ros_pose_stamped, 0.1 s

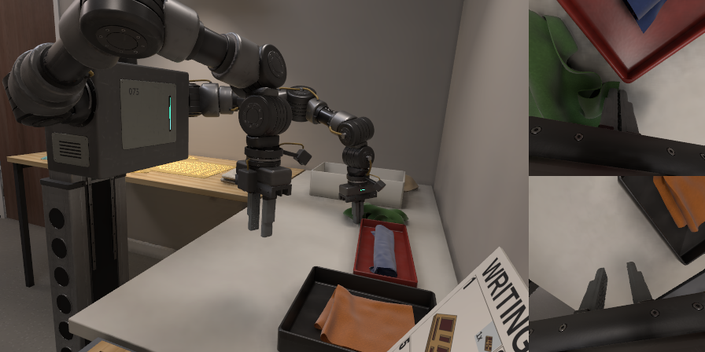R 534 -178 922, 0 0 -100, 87 -49 0, 30. L 656 351 795, 9 8 -99, -74 -66 -12, 2. Base. Camera 771 -760 1161, -36 91 -22, 92 38 5
right_pose: {position: {x: 0.5338, y: -0.1780, z: 0.9223}, orientation: {x: -0.862, y: -0.507, z: -0.001, w: 0.000}}
right_gripper: {position: 0.0298}
left_pose: {position: {x: 0.6556, y: 0.3505, z: 0.7948}, orientation: {x: -0.912, y: 0.406, z: -0.024, w: 0.055}}
left_gripper: {position: 0.0016}
base: {forward: 0.0000, left: 0.0000, turn_left: 0.000}

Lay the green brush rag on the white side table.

right_pose: {position: {x: 0.5337, y: -0.1782, z: 0.9224}, orientation: {x: -0.862, y: -0.507, z: -0.001, w: 0.000}}
left_pose: {position: {x: 0.6538, y: 0.3495, z: 0.7996}, orientation: {x: -0.912, y: 0.406, z: -0.024, w: 0.055}}
left_gripper: {position: 0.0000}
